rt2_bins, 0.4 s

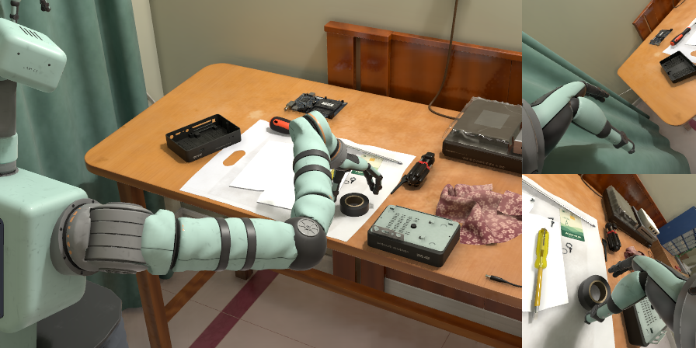R 675 -374 41, -1 0 -100, 76 -64 0, 80, tips 13 -7 104, 18 86 105, 3 86 105. L 557 357 373, 0 0 -100, -100 0 0, 81, tips 13 10 103, 18 -89 104, 3 -89 105. Camera -574 -987 1017, 69 47 -55, 52 -85 -7

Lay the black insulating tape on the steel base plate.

0 129 127 112 128 128 128 3 128 128 128 128 128 128 128 128 128 128 128 128 128 128 128 0 128 128 128 128 128 128 128 128 128
